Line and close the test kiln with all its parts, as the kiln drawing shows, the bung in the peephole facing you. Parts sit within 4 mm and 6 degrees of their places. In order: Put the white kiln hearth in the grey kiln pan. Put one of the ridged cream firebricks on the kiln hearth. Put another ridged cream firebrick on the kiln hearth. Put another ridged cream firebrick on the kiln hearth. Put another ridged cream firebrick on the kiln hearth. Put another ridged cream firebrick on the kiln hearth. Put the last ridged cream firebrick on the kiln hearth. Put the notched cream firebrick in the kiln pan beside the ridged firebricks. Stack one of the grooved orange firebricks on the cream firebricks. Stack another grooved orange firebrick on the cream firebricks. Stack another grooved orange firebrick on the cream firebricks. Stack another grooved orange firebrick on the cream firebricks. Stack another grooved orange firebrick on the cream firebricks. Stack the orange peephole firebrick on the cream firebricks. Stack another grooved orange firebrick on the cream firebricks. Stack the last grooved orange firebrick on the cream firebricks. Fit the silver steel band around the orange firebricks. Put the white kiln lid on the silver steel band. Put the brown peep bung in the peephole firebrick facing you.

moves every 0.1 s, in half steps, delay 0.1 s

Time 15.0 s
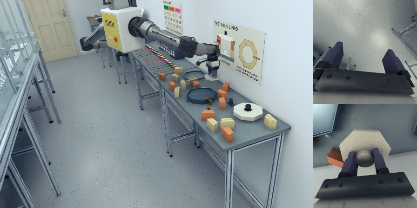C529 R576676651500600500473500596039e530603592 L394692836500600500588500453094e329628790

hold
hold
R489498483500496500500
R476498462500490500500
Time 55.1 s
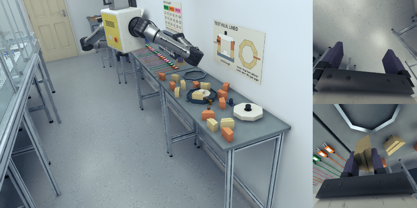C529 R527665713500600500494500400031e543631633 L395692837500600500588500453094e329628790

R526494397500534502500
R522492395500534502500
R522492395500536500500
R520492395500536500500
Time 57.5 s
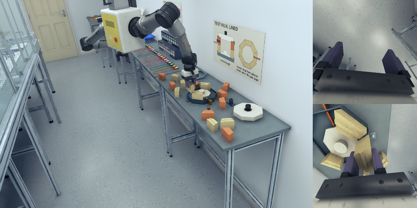C529 R534672609500600500405500468031e506555578 L394692836500600500588500453094e329628790

R504526500
R504528502
R502524502
R502520500
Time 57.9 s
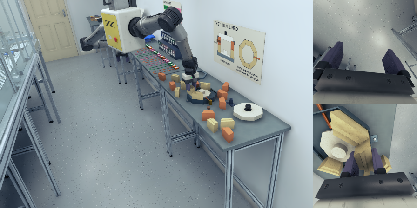C529 R534678609500600500405500468031e509561578 L394692836500600500588500453094e329628790

R500518498
R500518500
R500516500
R500516498
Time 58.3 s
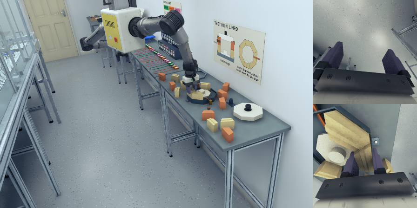C529 R535683609500600500405501468031e511565578 L394692836500600500588500453094e329628790

hold
hold
hold
hold
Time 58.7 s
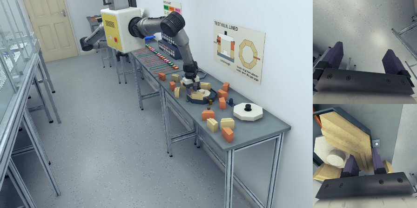C529 R535684609500600500405500468031e511566578 L394692836500600500588500453094e329628790

R500500500500502500514
R500500500500502500512
hold
hold
hold
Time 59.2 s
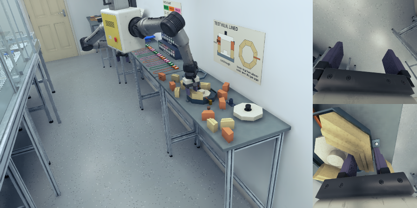C529 R535684609500600500405500469043e511566578 L394692836500600500588500453094e329628790

hold
R500488500
R500464500
R492448507500504500500e474460496
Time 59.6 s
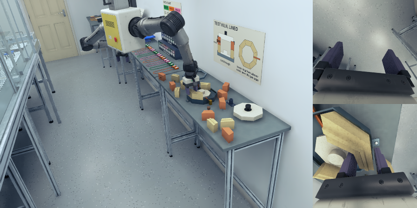C529 R535682609500600500405500469043e511565578 L394692836500600500588500453094e329628790

R477446523500514500505
R459462540500526500500
R449486549500532502500
R447506555500534502500
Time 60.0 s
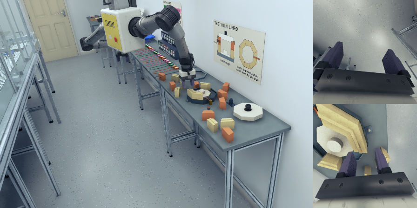C529 R528673615500600500402500481048e505558577 L394692836500600500588500453094e329628790

R447516555500536500500
R449520549500534500500
R453520543500532500500
R462520536500526500500
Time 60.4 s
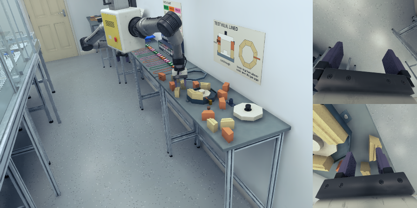C529 R516677627500600500400500509048e508567575 L394692836500600500588500453094e329628790

R474522526500518500503
R485518515500512500500
R494508506
hold
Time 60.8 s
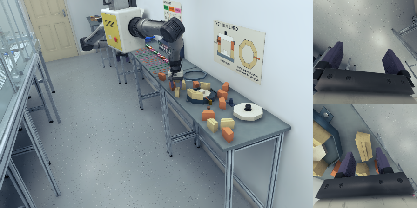C529 R512680630500600500402500519051e510573576 L394692836500600500588500453094e329628790

R500500500500500502494
R500500500
hold
R500500500500500500504
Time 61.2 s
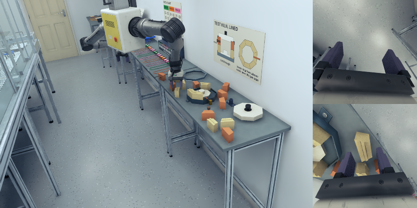C529 R512680630500600500402500519051e510573576 L394692836500600500588500453094e329628790

R500500500
hold
hold
R500510500
R500524502500498500500
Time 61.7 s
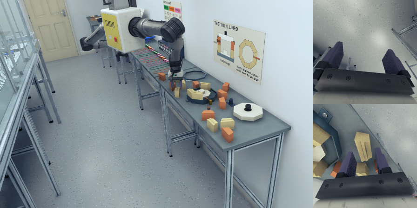C529 R512680630500600500402500519045e510573576 L394692836500600500588500453094e329628790

R498534502
R498538502500500500491
R500532500
R500520500
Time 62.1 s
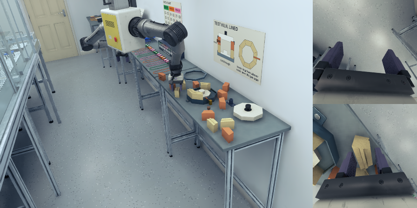C529 R512687631500600500402500518045e513579577 L394692836500600500588500453094e329628790

R500510500
hold
hold
R500498500500500500485
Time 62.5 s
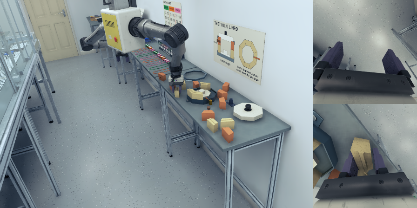C529 R512689631500600500402500519036e515581578 L394692836500600500588500453094e329628790

hold
R500500500
hold
R502496500
R502476500
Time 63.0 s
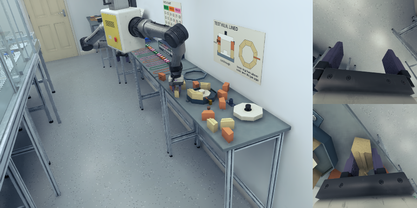C529 R512689631500600500402500519031e515581578 L394692836500600500588500453094e329628790

R508454498500498500500
R528438494500492498500
R553432489500488500500e463444488
R571440486500482500500e470450492
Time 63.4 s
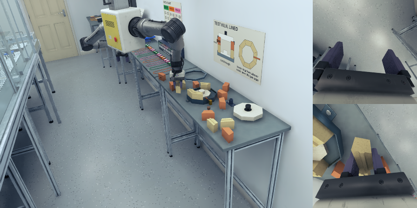C529 R516679630500600500401500515031e511574576 L394692836500600500588500453094e329628790

R581452485500478500500e482464497
R587462483500478500500
R591468484500478500500
R593474482500476500500
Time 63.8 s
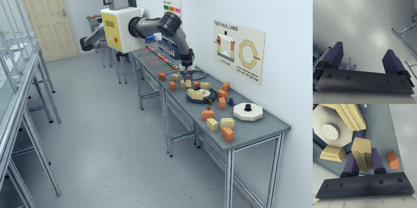C529 R534669627500600500400500500031e507566575 L394692836500600500588500453094e329628790

R595478482500474498500
R595480484500476498500
R593482484500476500500
R587488487500478500500
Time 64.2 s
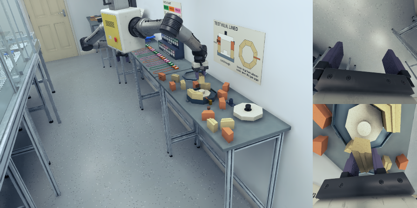C529 R554664623500600500402500482031e509567576 L394692836500600500588500453094e329628790

R575496489500480498500
R555508491500486498500
R534518494500490500500
R516516499
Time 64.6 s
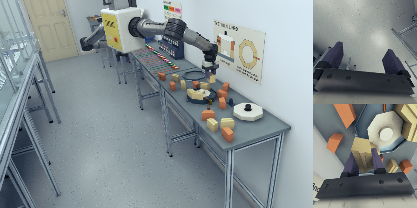C529 R568664621500600500405500469031e514573578 L394692836500600500588500453094e329628790

hold
hold
hold
R500520498
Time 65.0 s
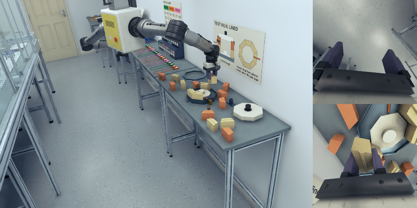C529 R569666621500600500405500468031e515576578 L394692836500600500588500453094e329628790

R500540500
R496546500
R496538498
R496532498
